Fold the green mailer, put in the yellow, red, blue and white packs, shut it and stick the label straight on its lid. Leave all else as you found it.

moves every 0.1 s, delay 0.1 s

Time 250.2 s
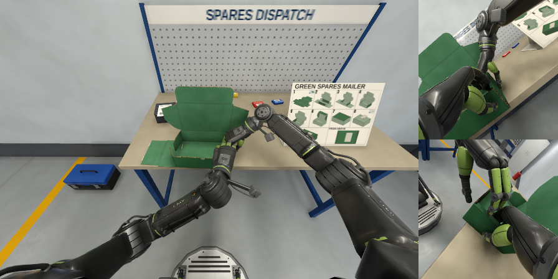C545 R526624355497600499401497487005t515541624i522562625m504560625r487557620l473559609e589586299 L520615338514583553480555419049t515484625i521418626m504422625r488422622l473420609e443624271 E500545

R500503499 L497515501i499519498
R500504499 L497516501i499520497
R499504499 L497516501
Li499521497
Li499522497
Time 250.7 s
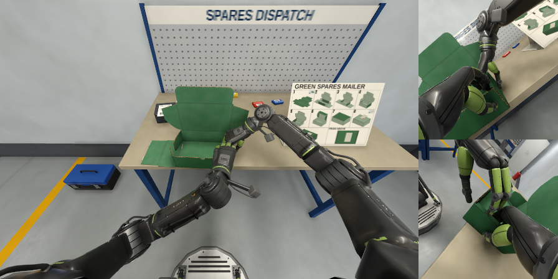C545 R526625355497600500401496487005t515541624i522562625m504560624r487557620l473559609e589586299 L520616338515583554480556419049t515484625i521419625m504422625r488422622l473420609e443625271 E500545

Li499523496
Li499524496
hold
Li499525496
L497513501i499526495
R500502499 L497508501
L498503500i499527495
R499501499 L498498499
R499500498 L498495498
R500499498 L499492497
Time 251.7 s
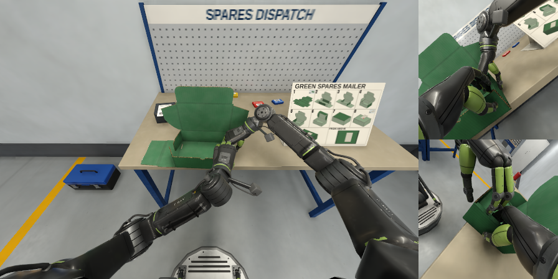C545 R526625355496600499401496487005t515541624i522562625m504560624r487557620l473559609e589586299 L520613338513585552480553418042t515484625i520431625m504423625r488422622l473420609e445624272 E500545

L499492498i500511497
R499499499 L499494498i500501499
Li501483504
Li501480504
Li501483503
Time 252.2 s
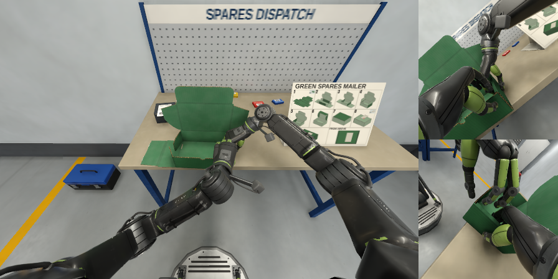C545 R526625354497600499401497487005t515541624i522562625m504560624r487557620l473559609e589586298 L520611337512586550479552417038t515484625i520440622m504422625r488422622l473420609e446623273 E500545

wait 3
R499500498
hold
hold
Rt500510496i499491497m501497498
Rt500504499i500496499m500499500r500499500
Rt500499500i500501500m500501500r500501500l500501500
Rt500497500i500503500m499503500r500503500l500503500
Rt500495500i500505500m500505500r500505500l500505500
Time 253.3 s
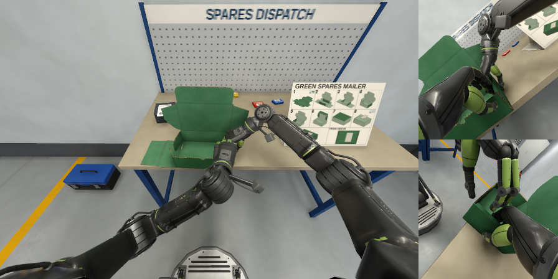C545 R526625354497600499401497487006t515540624i522563625m504560625r487557621l473559609e589586298 L520611337512586550479551417046t515484625i521423625m504422625r488422622l473420609e446623273 E500545

R499499499t500489500i500506500m500506500r500507500l500508500
Ri500505500r500506501
Ri500499500m500501500
Ri500496500
hold
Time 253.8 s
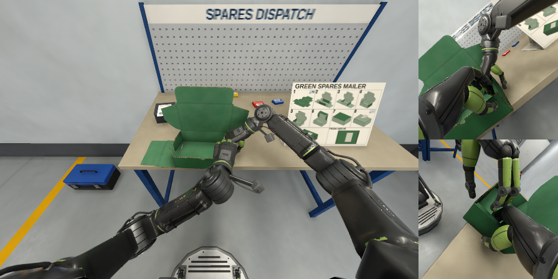C545 R526625354497600499401497487024t515529624i521569625m504567625r487565621l473567609e589586298 L520611337512586550479551417046t515484625i521423625m504422625r488422622l473420609e446623273 E500545

Rm500499501
hold
hold
hold
R498499499t500503501i500496500m500494500r500495500l500496500 L494495495t500507500i500492500m500493500r500493500l500494500
L489491491
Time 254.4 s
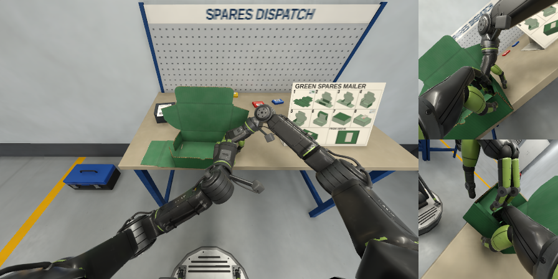C545 R526625354497600499401496487021t515529624i521565625m504564626r487565622l473567609e589586298 L519610336512586550479551417048t515485625i521422625m504421625r488421622l473419609e446623273 E500545

R498499499t500504500i500495500m500494499r500495500l500495500 L487490489i500494500
R498499498t500506500i499500500m500494500r500495500l500496500 L484490489499501500500t500504500i500496500m500496500r500496500l500496500e489499501
R498499496500499500500t500506500m500495500r500495500l500496500 L470489492496505503500t500511500i500490500m500490500r500489500l500492499e475495507
R497499493m500495500r500495500l500496500 L456487497493509505500e458487515
R497499492500499500500t500503500i500501500m500500499r500495500l500496500 L454487501491512506500e454482518
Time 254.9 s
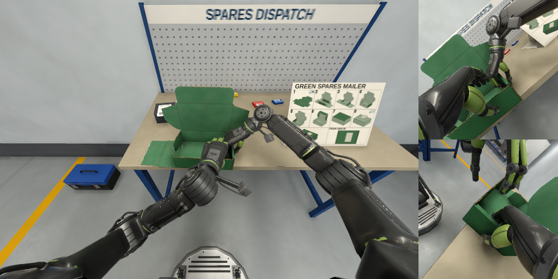C545 R525625353496600499401496486010t515535625i521562625m504556626r487557622l473560609e589586298 L508606332512588546474547416071t515496625i521410625m504410625r488409622l473409608e439623273 E500545

R497499492500499500500t501517493i500491497m501495497r500497500l500495500 L460489505490513506500l500497499e460479518
R497499491500498500500t504533483i500482493m501491495 L471494511489513507500e466475520
R498499492t506542474i499476490m501485493 L480497515488513507500
Rt505539476 L485498518488513507500
R500499498t504537477i498476490m501485493 L486500518489514506500
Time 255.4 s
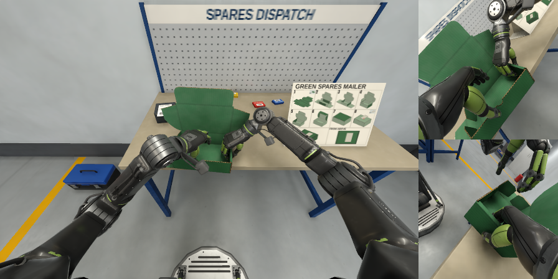C545 R524625350497600499401496484003t518541623i523561625m504556625r487553622l473555609e591587297 L490603339509597522446523419080t515501625i521406625m504406625r488405622l473405607e418609285 E500545

Rt503537477i497476489m501485492 L489505519489514506500
Rt502530484i498482492m500488494 L492513521489513506500
Rt500511496i502493498m499495498 L495523521490511506500
Rt500499500i504502500m499501500r500501500l500501500 L498532519492509505500
Rt500497500i503504500m499503500r500504500l500504500 L500541514496505502500
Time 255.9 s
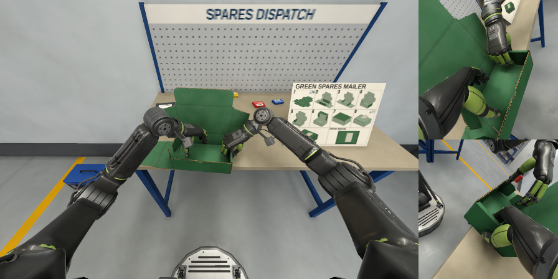C545 R524625349496600499401496484005t518539624i521561625m505557626r487553622l473555609e591587296 L486613349500600501427501431080t515501625i521406625m504406625r488405622l473405607e418602291 E500545

R500495499t500496500i502506500m499505500r500506500l500506500 L500546508
R501479498t498483500i501516500m499512499r500519500l499515500 L499536502501500500500
R502461498t498482500i499514500m500514499 L499520499
R506454496t498487500i499506500l500510500 L500513499
R510456495i498498500m500505500l500507500 L500512499
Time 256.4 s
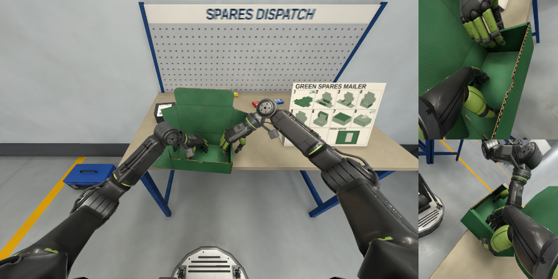C545 R526611349496600499401496484038t516521624i522576625m504571625r487572622l472570609e593582298 L486630352500600500426500432080t515501625i521406625m504406625r488405622l473405607e418607286 E500545

R514466496499503506500t499488501i499508501m500513501r500513500l500517500 L500507499
R515476497497506513500t500485501i499514501m500516501r500515500l500519500 Lt500498500
R517482498497508515500i500513500 Lm500499501
R517482498497508515500t500493500e520504483 L499507498t500497500m500498501
R516482498497508515500 Lt500496500
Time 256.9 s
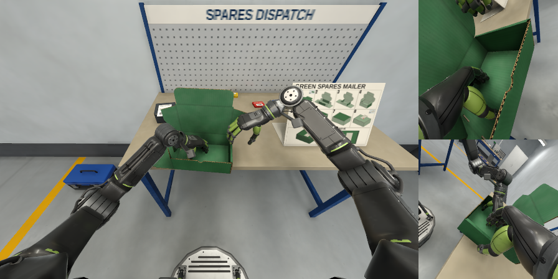C545 R533597348475597497403475495066t515507625i521588626m504588626r487588622l472591609e602581292 L486630352500600501427501432082t515503624i521406625m504407625r488405622l473405607e418608287 E500545

R516482498497508515500 Lt500495500
R516482498497508516500
R516482497497508516500 Lt500495501m499497501
R516482497497508515500 Lt500495501
R515482498497508515500 Lt500494501
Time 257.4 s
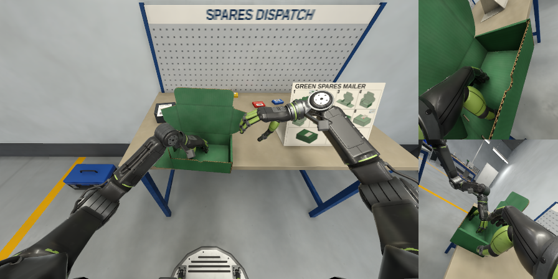C545 R541588347450587498414450510068t515506625i521588625m504588626r487588622l473591609e608584285 L486629352500600501427501432081t515503624i521406625m504406625r488405622l473405607e418608287 E500545

R513483502497508515500
R510483506497507516500
R508482511497507516500 Lt501493501m500496501
R506482514497508515500
R505482515497508515500e498505498 Lt501492501
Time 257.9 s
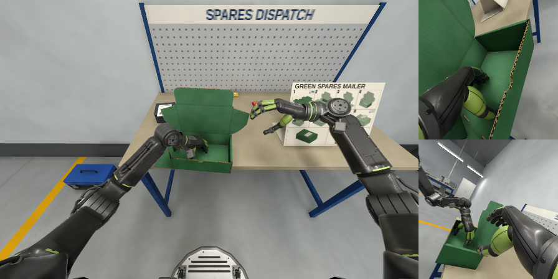C545 R546577350427568503435428524068t515506625i521588625m504588626r487588622l473591609e611589278 L486629353500600501426501432081t515503624i521406625m504407625r488405622l473405607e417608287 E500545

R505483514497508515500
R506482514497508515500 Lt501491501
R504483514497508515500 Lm500496501
R500490515497508515500
R496497515498508516500
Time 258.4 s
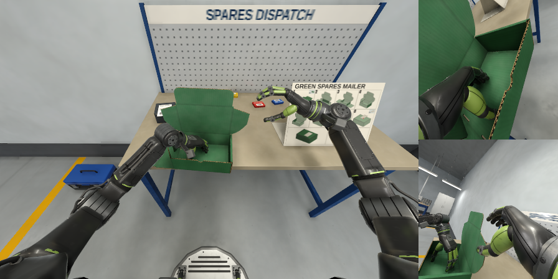C545 R549567360411543514465414538068t515506625i521588625m504588626r487588622l473591609e608594278 L486629353500600501427501432081t515502624i521406625m504406625r488405622l473405607e417608287 E500545

R494500514498508516500 Lt501490501m499495501
R493500514497508515500
R493500514497508515500 Lt500490502
R493500513498508514500e474523500
R496500508499505509500
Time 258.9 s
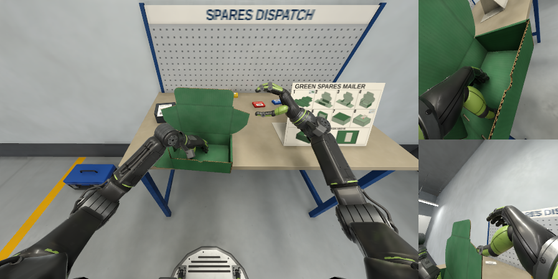C545 R546567368405517526497411545068t515506625i521588625m504588626r487588622l473591609e597606277 L486629352500600501426501432080t515501625i521406625m504406626r488405622l473405607e418608287 E500545

R498500503
Lt500495501i500501500m500498500
Lt500491501i500505501m500502500
Lt501483501i499509501m500504500
Lt501478500i499510501m500505500
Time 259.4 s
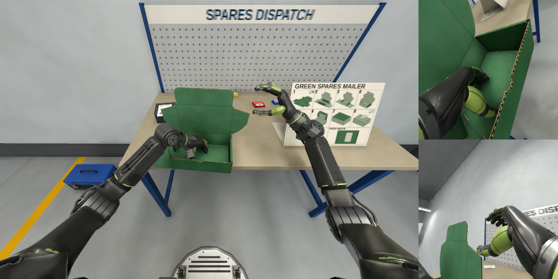C545 R545567369405514528500411545068t515506625i521588625m504588626r487588622l473591609e595608277 L486629352500600501427500432078t515501625i521410626m504407625r488405622l473405607e418607287 E500545

R487500499500501500500
R466501500500502500500 Lt501481500i500506500
R452503500500503500500 Lt501488500i500502500m500499500
R448504500500504500500 Lt501493500i500499500
R460503499504502499500t500503500i500498500m500499499r500496500l500496501 Lt500497500i500497500m500497500
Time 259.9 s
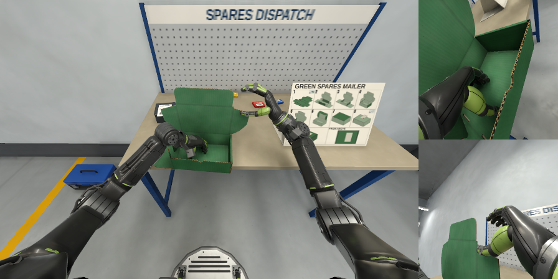C545 R527568369406514532502411545068t515506625i521588625m504588626r487588622l473591609e587612278 L486629352500600500427500432068t515495625i521413626m504410625r488405622l473405607e418607288 E500545

R482501498512500496500t501519499i500490500m500495499e484503506 Lt500499500i500496500
R498500498517498494500t500505500i500497500m500499500e490499508 Lt500501500m500498500
R502500497518497494500t501522497i500488499m500492499 Lt500502500i500496499m500498500
R502501497518497494500t500493500i500502500m500499500l500499500 Lt500502500
R501500497518498494500m500499500 Lt500502500i500495499
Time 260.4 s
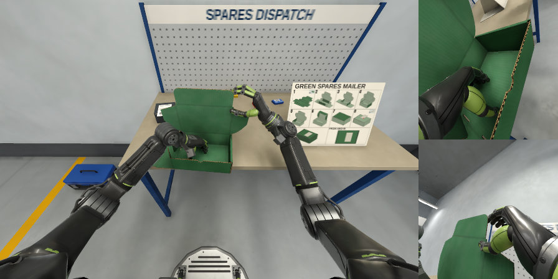C545 R523569368406514532493403522046t516520624i521580625m504583625r487584622l473587610e581613281 L486629353500600500427500432073t515496625i521410626m504408625r488405622l473405607e418607287 E500545

R501500496518498494500t498485500i500507500m500503501r500502500l500501500
R501501494518497493500t496488500 Lt500502500
R501502494518497493500t494489499i501505500m500502500
R501504494518497493500t492491499
R501505494518497493500t489492499i502503500
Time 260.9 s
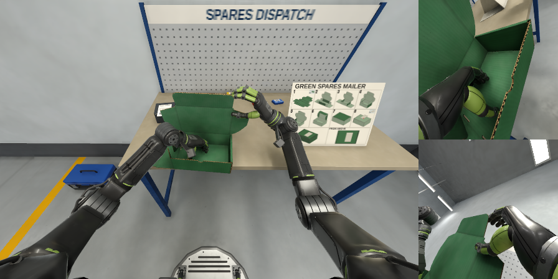C545 R524570366407514533481403488062t522509624i520586625m504585625r487586622l473588610e578610286 L486629352500600500427500432074t515497625i521407625m504408625r488405622l473405607e418607287 E500545

R501506494519498493500t487492499e502491508 Lt500503500
R500508495519498493500t491504500i502497500m500498500r500498500l500498500e502491508
R500510496519497493500t494524497i501487500m500493499e501491509
R500512497519497493500t497541490i501476498m500488498r500495500l500496500e500491509
R499514498519498493500t499545485i501470496m500486497
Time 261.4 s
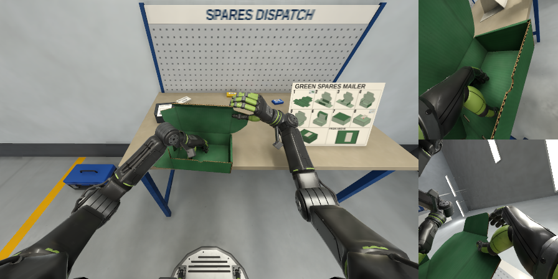C545 R524574363407514533472415456049t520521624i519588625m504582625r487584622l473586610e578606290 L486629353499600500427500432075t515497625i521407625m504407625r488405622l473405607e418607288 E500545

R498517499519497492500t500533485i501469494m500485497r500490500l500491500
R497521502519497492500t499515493i501472493m500486498
R497522506517498492500t499506499i501471493m500488499r500486500l500487499 Lm500499500
R497520510515498492500i501474493m500490499r500488500l500488500
R498516509511498494500t500504499i500479493m501490498r500489500l500489500
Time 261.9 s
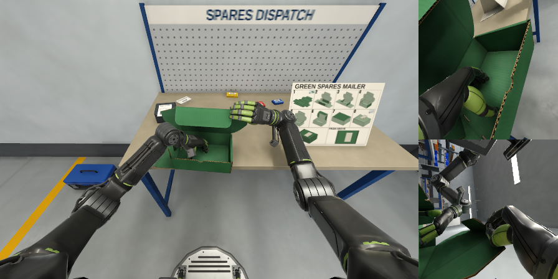C545 R523581364407513533466438429000t519559611i520565623m504563622r487570622l473573609e576601295 L486629353499600500427500432074t515496625i521407625m504407625r488405622l473405607e418607288 E500545

R498508504506499497500t500508497i499479493m501491498r500492500l500492500
R499500498499500499500t500505499i499482494m500495499r500497500l500497500
R500494493492501501500t498489506i500493498m500503501r500504500l499504500
R501490491488502503500t497468511i501507501m500513503r501511500l500511500
R502489493486502504500t496456511i500518501m500519503r501517500l499515501
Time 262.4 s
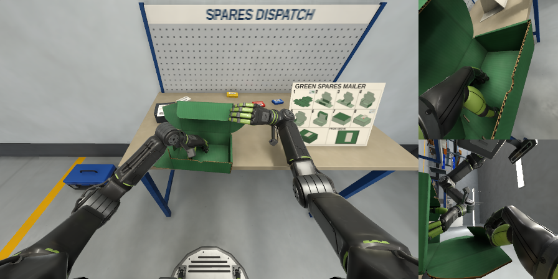C545 R523582363407514533466439428000t519555615i521562624m504559622r487564622l472566610e576599296 L486629352499600500427500432075t515497625i521407625m504407625r488405622l473405607e418607287 E500545

R501488496485502505500t497469507i500512501m500513502r500508500l500508500
R500487498485503505500t499476502i500517500m500516501r500513500l500512499
R499487500486503505500t500494500i500504500m500507500r500503500l500504499e504506493
R499488501486502505500t500491500i500509500m500512500r500509500l501507500
R499491500489501504500i500504500m500505500
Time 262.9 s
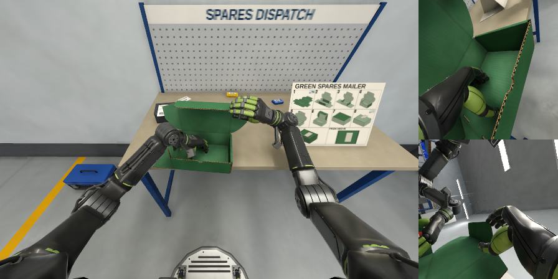C545 R524576362407514533469420449053t515514625i521582626m504582625r488581622l472582609e577605291 L486629352499600500427500432075t515497625i521407625m504407625r488405622l473405607e418607287 E500545

Ri500503500m500503500l500503500
Rm500499500l500502500
R499499500
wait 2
R499499499
L499508496 B501502499
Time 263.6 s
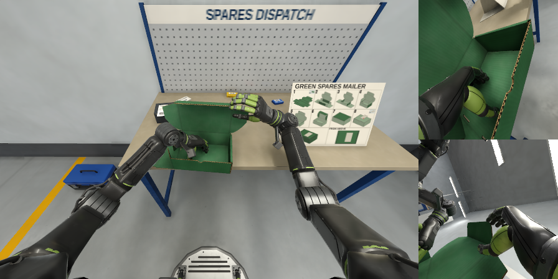C545 R524575363407514533471416455061t515509624i521585626m504585625r487585622l473587610e577606290 L486629352499600500427500432075t515497625i521407625m504407625r488405622l473405607e418607287 E500545

R500499498 L500508495 B502505497
R501499498500499499500 L500508495500499499500 B502507495
R501499498 L501508494 B503509494
R502499497500498500500 L502508493500499500500 B503510493
R503500497 L503508493500498500500 B504512492
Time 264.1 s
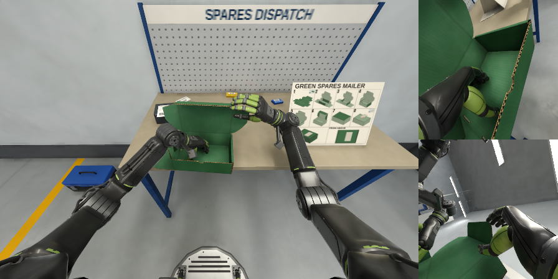C545 R525574362406515532471416454061t515509624i521585626m504585625r487585622l473587610e578605290 L487629351500600500427500431075t515497625i521407625m504407625r488405622l473405607e418608287 E500545

R504499497500498500500 L503507492500498499500 B504513491
R503499497500498500500 L503507491500498499500 B505514490
R503499497500498500500 L503508491500498500500 B505514490
R504499497500498500500 L504508492500498500500 B505515490
R504499497500498500500 L504508492500498499500 B505514490
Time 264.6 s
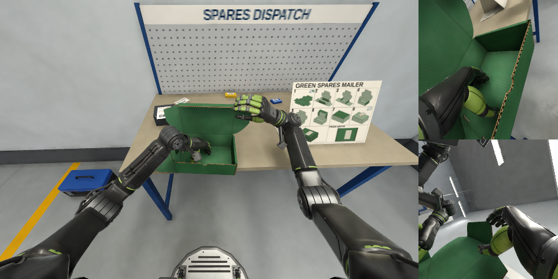C545 R527575361405514528474416454061t515509624i521585626m504585625r487585622l473587610e579605290 L490629349499600500430500429075t515497625i521407625m504407625r488405622l473405607e420609286 E500545

R504499497500498499500 L503507492500498499500 B504513491
R504499497 L503508493500498500500 B504512492
R503499497500499500500 L503508493 B504511493
R502499498500498500500 L502508493500499500500 B503510494
R501499499 L501508495 B502508495
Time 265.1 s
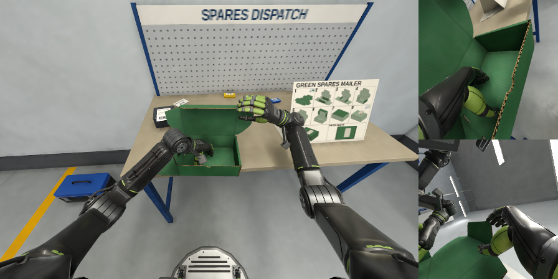C545 R530575359404515525475416453061t515509624i521585626m504585625r487585622l473587610e580604291 L493629346499600500432500427076t515497625i521407625m504407625r488405622l473405607e422610286 E500545

R500499498 L499508495501499500500 B502505496
hold
hold
L499508497500500499500t499504499i500499500
Lt499505499m500499500
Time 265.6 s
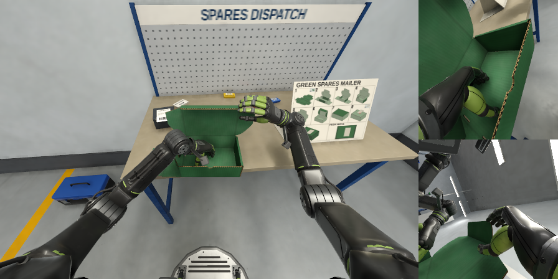C545 R531575359404515524475416452061t515509624i521585626m504585625r487585622l473587610e580604291 L494629345499600500433500426076t516497625i521407625m504406625r488405622l473405607e423611285 E500545

R499499499
Lt500505500m501498501
Lt500506500
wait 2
Lt499507499m500497500
hold
R508499500497500500500t500505500i500495500m500495500r500495500l500497500 L499501499t499508498
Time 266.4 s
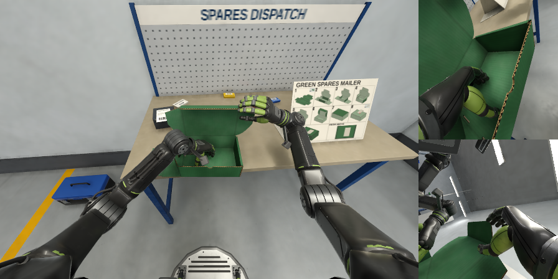C545 R531575359404515524475416452061t515509624i521585626m504585625r487585622l473587610e580604291 L494629345500600500433500426078t515499625i521406625m504406625r488405622l473405607e422611285 E500545

R526500504490501501500 L499506499
R541501506484502502500t500505500m500495500l500497499 L499508499t500501500
R547501506482502502500t500504500i500495500m500495500r500495500l499497499 L499508498t501496501m500498501
R541503507482501502500t500504500i500497500m500499500l499496500 Lt501495501
R527504508482501502500t501518497i500490499m500495499 Lt501494501
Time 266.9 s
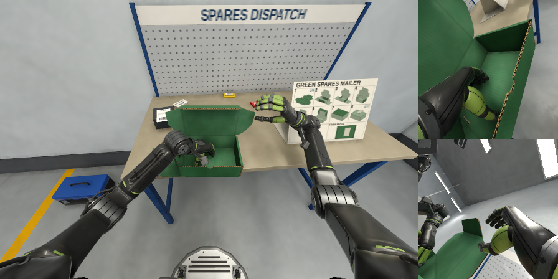C545 R551576362404518522477405478048t515515624i521578626m504578625r487578622l472581609e588600290 L494630346500600501433501426084t514505624i521406625m504406625r488405622l473405607e422611286 E500545

R514506508482502502500t500505499i500496499m500498499l500498500
R507507507482502501500t500498500i500501500m500499500e509501493 Lt502493501m499497501
R504508507482502501500 Lt502492501m499497502
R504508507482502502500 Lt502491501
R504508507483502502500 Lt502490501
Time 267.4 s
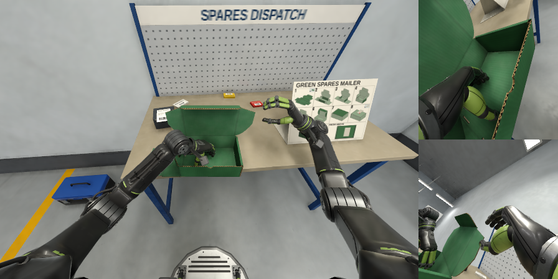C545 R556580366404521518481403512044t515518624i521577625m504577625r487577622l472579609e592601287 L494630346500600501433501426083t514504624i521406625m504406625r488405622l473405607e423611286 E500545

R504508508483502502500
R504508508482502502500 Lt502490501m499498501
R504509508482502502500 Lt502490502
R504508508482502502500
R504508508482502502500 Lt502490502
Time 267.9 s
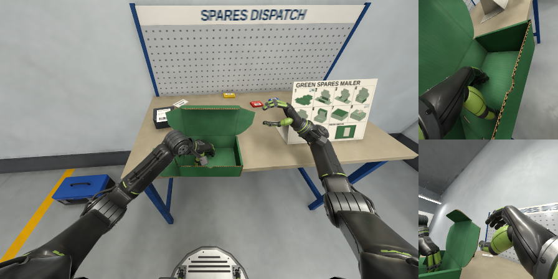C545 R559585370404522514485410541045t515517624i521577625m504577625r487577622l472579609e594602284 L494630346501600501433501426082t515503624i521406625m504406626r488405622l473405607e423611286 E500545

R504508507482502501500 Lt502489501
R504508507483502501500e509497495 Lt502489501
R504508507483502502500e509496496
R504508508482502502500 Lt502489501
R503509508482502502500 Lt502488501
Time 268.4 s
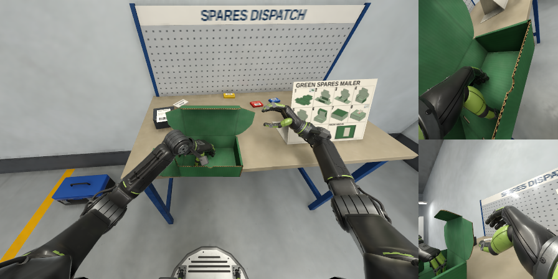C545 R562590375403523509491431572045t515517624i521577625m504577625r487577622l472579609e598601282 L494630346500600501433501426081t515502624i521406625m504405626r488405622l473405607e423611286 E500545

R501508508482502502500
R498508507482502502500
R494507507483502501500
R491507508482501501500 Lt502488501m499498500
R491507508482501502500
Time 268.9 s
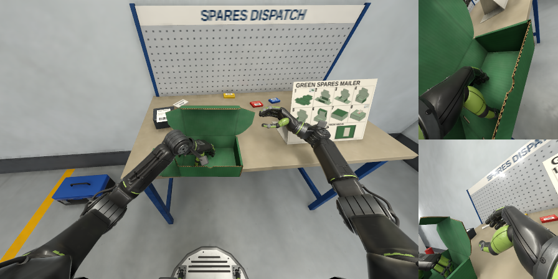C545 R561594378402522505495456590045t515517624i521577625m504577625r487577622l472579609e600599281 L494630346500600501433501426081t515501624i521406625m504405626r488405622l473405607e423611286 E500545

R491507508483502502500
R491507507483502501500
R491507507482502502500e506491503 Lm499499501
R491507507482502502500
R484506506485502501500
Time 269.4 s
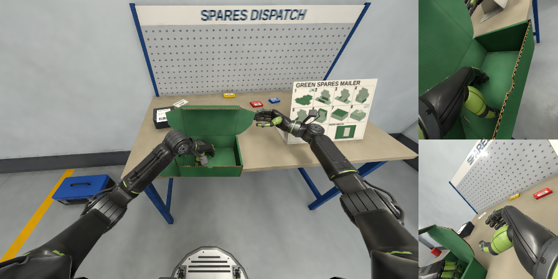C545 R556598382402518501499489599045t515517624i521577625m504577625r487577622l472579609e602596283 L494630346500600501433500426081t515501624i521406625m504405625r488405622l473405607e423611286 E500545

R468502504492501500500 Lt503488501
R465501495497500500500
R480499482499500500500
R496499473
R499498470
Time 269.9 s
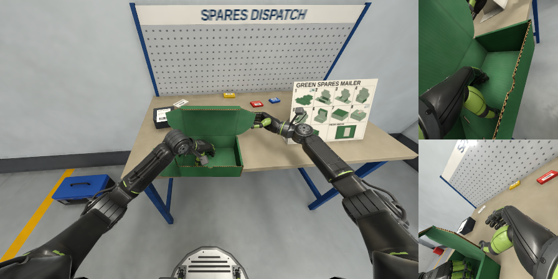C545 R545600377402518500500500600044t515518624i521577625m504577625r487577622l472579609e606596278 L495629346500600501432501426080t515501624i521406625m504405625r488405622l473405607e423611286 E500545

R495498471e518498477 Lm499499501
R490497473t501498501 Lt502487501
R484493477t501496501
R479488484t501494501
R476484491t501492501
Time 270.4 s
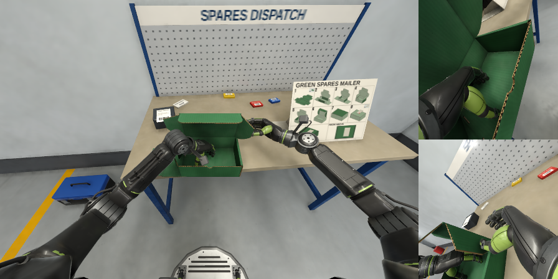C545 R539597365402518501501500600040t514522624i521577625m504577625r487577622l472579609e613594270 L494630346500600501433501426080t515501624i521406625m504406625r488405622l473405607e422611286 E500545

R474482497t502491501
R476485501t502503500i500495500m500495500r500494500l500494500
R480491501
R485497500t501506500i500495500m500495500r500494499l500494500
R489499501t501505500i500495500m500495500r500494499l500495500
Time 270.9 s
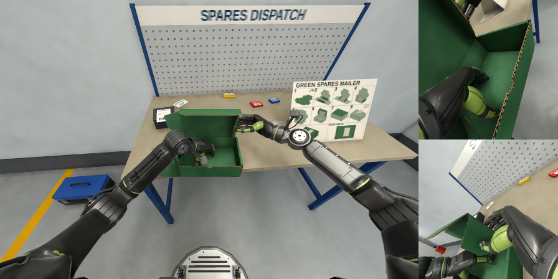C545 R529591364402518500500500600037t514521624i521573625m504573625r487572622l472574609e613591274 L494630346500600501433501426080t515500624i521406625m504405625r488405622l473405607e423611286 E500545

R492499503t501504500i500495500m500495500r500494500l500495500
R493500503t501499500i500495500m500495500l500495500
R494500503i500495500m500495500r500502500l500495500
R495500503i500495500m500495500l500495500 Lt502488500
R496499503i500495500m500495500l500495500 Lm500499500
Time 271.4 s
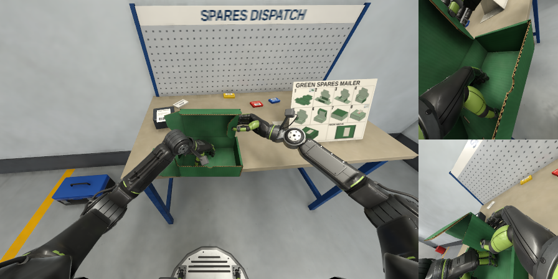C545 R526591365402518500500500600029t514522624i521566626m504565625r487568622l472567609e611591276 L494630346500600501433501426080t515500624i521406625m504405625r488405622l473405607e423611286 E500545

R497499503i500495500m500495500l500495500
R498500502i500495500m500495500l500495500 Lt502489501
R498500502i500494500m500501500l501500500 Lt502490501m500500501
R498500503499500500500i500494500l500501500
hold
